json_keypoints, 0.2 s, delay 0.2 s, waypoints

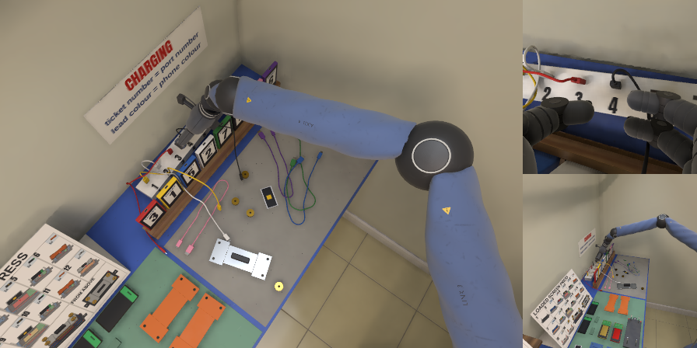R 551 -1142 921, 47 -13 -87, -59 -78 -20, 31, tips 0 -28 159, 15 26 160, -15 26 160. Base. Camera 427 -610 1880, -8 -35 -94, -98 19 1
{"arm": {"points": [495.6, -1125.6, 1025.5, 566.7, -1121.8, 925.6, 536.2, -1161.8, 915.5], "thumb": [0.0, -27.5, 158.7], "index": [15.2, 26.3, 160.0], "middle": [-15.2, 26.1, 159.8]}, "base": [0.0, 0.0, 0.000]}

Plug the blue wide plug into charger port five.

{"arm": {"points": [488.8, -1125.6, 1055.4, 560.3, -1122.0, 955.7, 529.7, -1162.5, 945.7], "thumb": [0.0, -28.1, 159.1], "index": [15.2, 26.6, 160.1], "middle": [-15.2, 26.2, 159.7]}, "base": [-0.1, 0.0, -0.001]}
